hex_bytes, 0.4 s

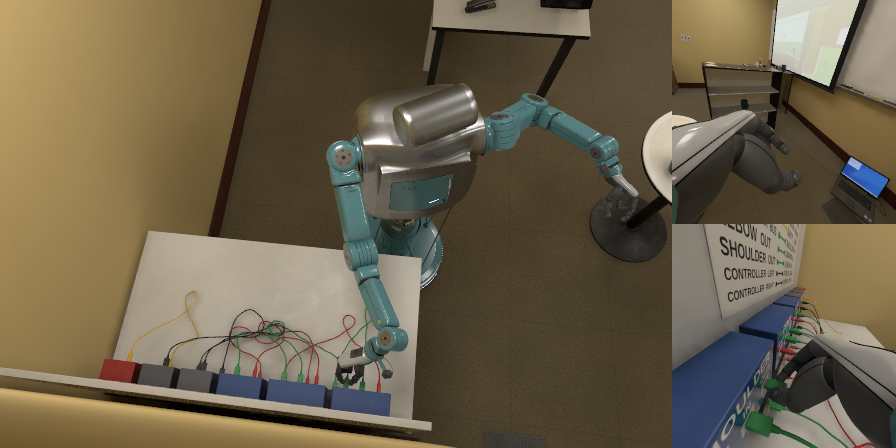R -38 1604 145, -15 82 -56, -98 -4 21, 3, tips 16 35 124, 16 60 125, 6 45 62. L 835 1547 646, -22 64 -74, -96 0 28, 17, tips 15 -25 124, 15 -70 126, 7 -43 74. Base. Camera 1781, -4 92 38, 100 4 0

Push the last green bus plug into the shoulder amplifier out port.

8677F38397FC7FD809FFF80C8687B18147947B3800800800800800800800800800D238008008008008008008008008007FC8017FE
